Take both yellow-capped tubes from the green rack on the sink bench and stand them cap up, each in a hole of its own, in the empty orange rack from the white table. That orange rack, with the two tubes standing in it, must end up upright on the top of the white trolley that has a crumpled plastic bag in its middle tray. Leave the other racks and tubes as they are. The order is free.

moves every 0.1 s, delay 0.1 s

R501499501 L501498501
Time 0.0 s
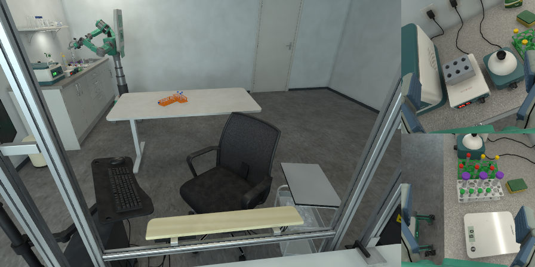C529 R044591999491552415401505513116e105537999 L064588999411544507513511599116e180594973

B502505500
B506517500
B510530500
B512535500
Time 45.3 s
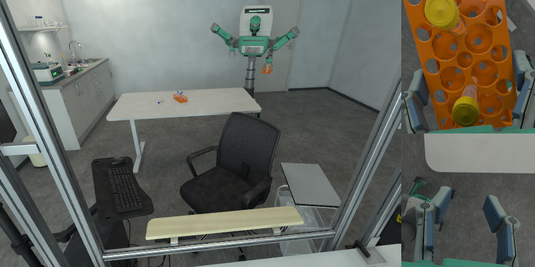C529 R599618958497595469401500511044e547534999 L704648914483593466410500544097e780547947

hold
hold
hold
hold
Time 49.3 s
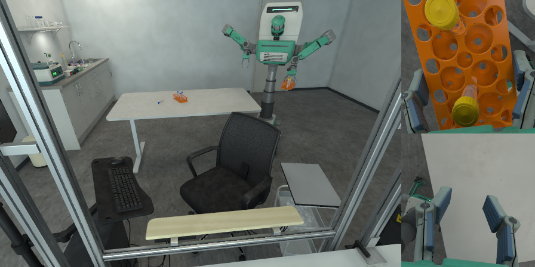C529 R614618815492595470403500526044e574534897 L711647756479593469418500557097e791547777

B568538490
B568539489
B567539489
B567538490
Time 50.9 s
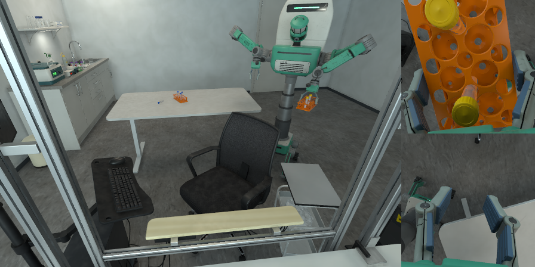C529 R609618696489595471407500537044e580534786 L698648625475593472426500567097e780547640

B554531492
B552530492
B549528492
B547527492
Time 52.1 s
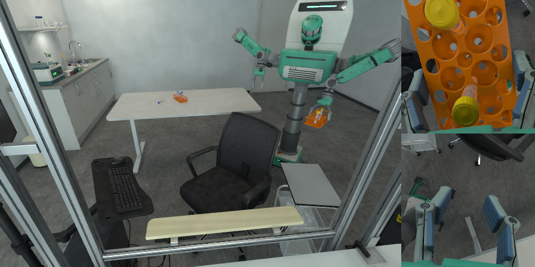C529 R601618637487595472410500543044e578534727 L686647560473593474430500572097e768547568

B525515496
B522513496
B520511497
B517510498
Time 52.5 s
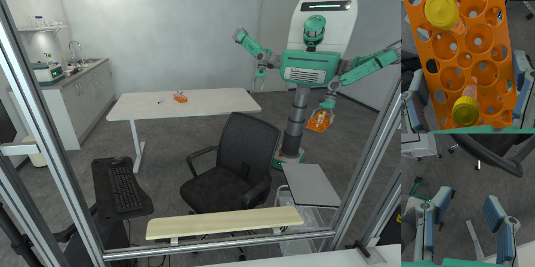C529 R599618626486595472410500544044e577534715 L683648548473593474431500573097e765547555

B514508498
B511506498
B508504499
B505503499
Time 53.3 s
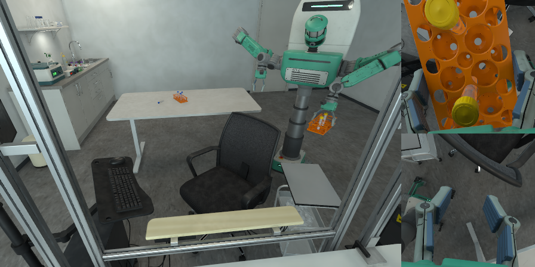C529 R598618619486595472411500545044e576534708 L681647541473593474432500573097e763547546

L496519494500495500500
L493530490500493500500
L492537488500491500500e476529490
L492541487499490501500e476534490
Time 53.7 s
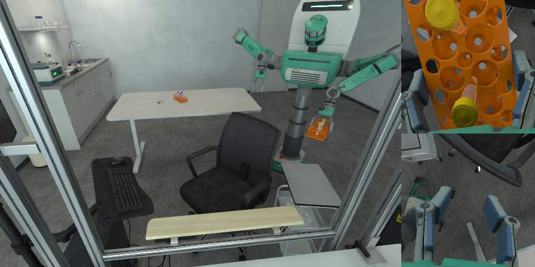C529 R598618619486595472411500545044e576534708 L678657538475593472426500567097e758551544

L491543487499490501500e475536492
L491544486500490501500e475537494
L491544486500489501500e475538496
L491544486499489501500e476540498
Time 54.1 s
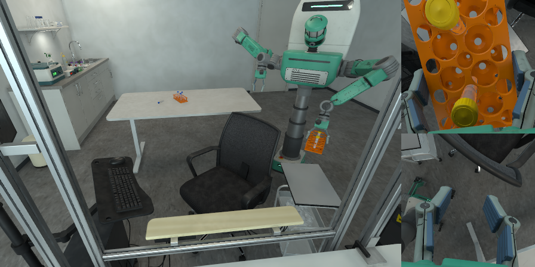C529 R598618619486595472411500545044e576534708 L674677532480593469417500555097e747566541

L491544486499489500500e475539501
L491544486500490500500e477540503
Re499502498 L491543486500490501500e478541505
L493540487499490501500e480538507
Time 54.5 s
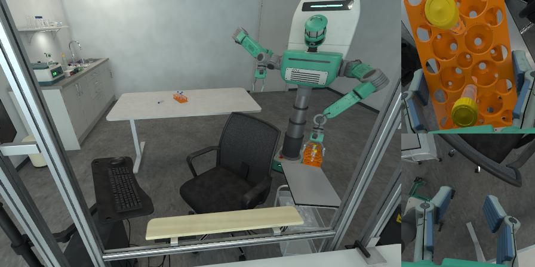C529 R598618619486595472411500545044e576534708 L670694526485593467410500543097e737582541

L493535489499491501500e483537508
L495526492499493501500
L497517494500495500500
L499507497500498500500
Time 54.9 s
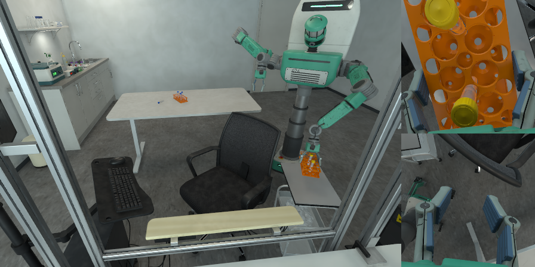C529 R598618619486595472411500545044e576534708 L667711521489593464405500531097e730597544

hold
hold
hold
L503507502
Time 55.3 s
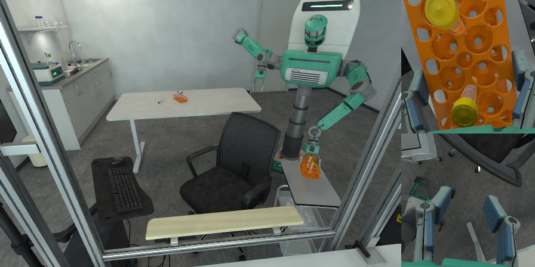C529 R598618620486595472411500545044e576534708 L666713520489593464404500529097e729599545

L505517504
L505524505
L504525505
L504525504e498526507
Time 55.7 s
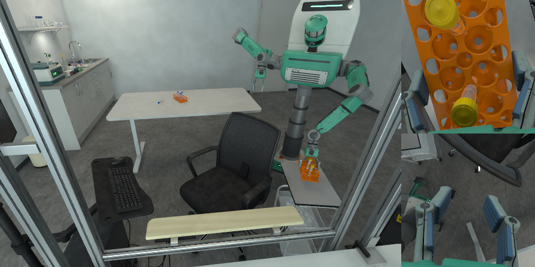C529 R598618619486595472411500545044e576534708 L667721522489593464404500529097e728604546

L503522502e499524507
L502516500
L500511501
L501509501
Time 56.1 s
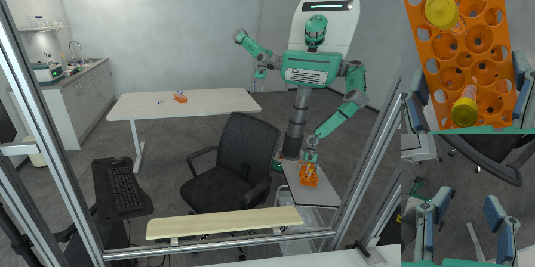C529 R598618619486595472411500545044e576534708 L668730522489593464404500529097e726613549

L501507501
hold
hold
hold
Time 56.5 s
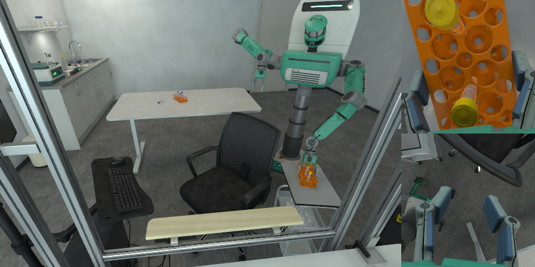C529 R598618620486595472411500545044e576534708 L668733522489593464404500529097e725615550

L502500500500500500518
hold
hold
hold
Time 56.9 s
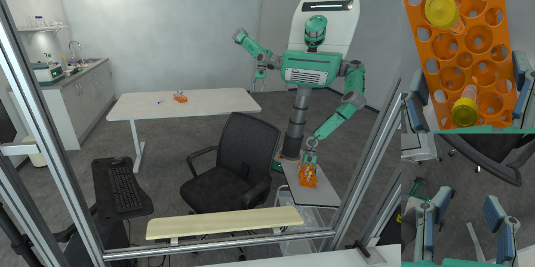C529 R598618620486595472411500545044e576534708 L668733522489593464404500529098e725615550

hold
L501498501
L501493501
L501483502
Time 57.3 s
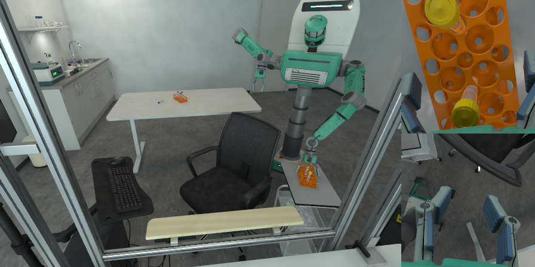C529 R598618620486595472411500545044e576534708 L668733522489593464404500529116e725616550

L502472502
L502463503e507472489
L503458504e512469488
L503457504
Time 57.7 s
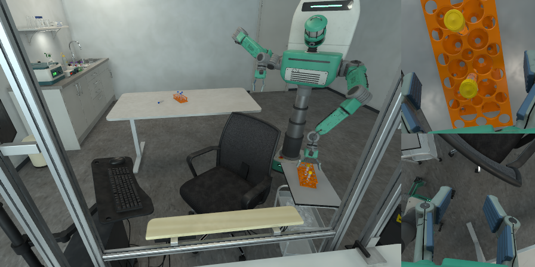C529 R597618620486595472411500545044e576534708 L668721523489593464404500529116e728606547

L503456506
L503453508e510465493
L503453509e511466494
L503455509e509468497
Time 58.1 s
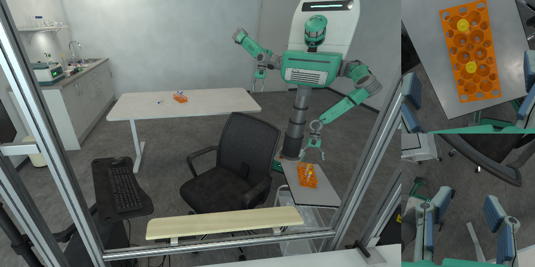C529 R597618620486595472411500545044e576534708 L669702526489593464404500529116e733591542

L503463507e509475498
L503474506e507484499
L502483503e503489500
Le498496501
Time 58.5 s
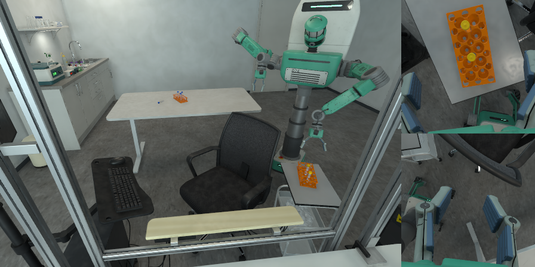C529 R598618620486595472411500545044e576534708 L670688528489593464404500529116e737579541

hold
hold
hold
L501498501
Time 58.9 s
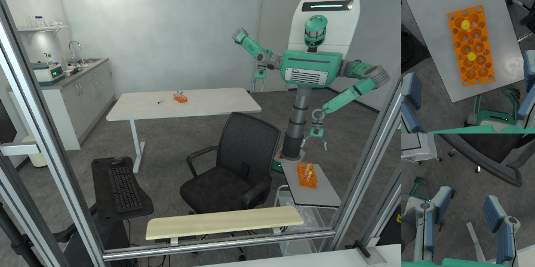C529 R598618619486595472411500545044e576534708 L670687528489593464404500529116e737578541

hold
hold
hold
hold
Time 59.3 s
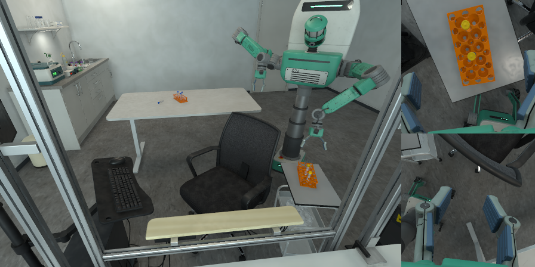C529 R598618620486595472411500545044e576534708 L670687529489593464404500529116e737578541

hold
hold
hold
hold
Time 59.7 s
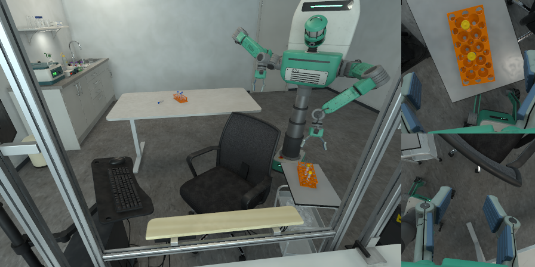C529 R598618619486595472411500545044e576534708 L670687529489593464404500529116e737578541

done
